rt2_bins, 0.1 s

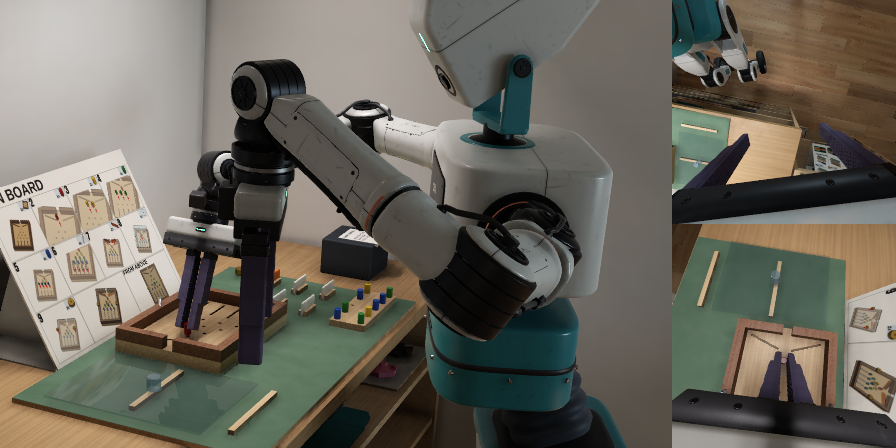R 513 -232 59, 13 36 -92, 94 -34 0, 10. L 359 361 289, 0 0 -100, 0 100 0, 128. Base. Camera 280 1494 733, 0 -96 -27, -100 -2 7

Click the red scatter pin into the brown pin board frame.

0 128 128 125 128 128 128 254 128 128 128 128 128 128 0 128 128 128
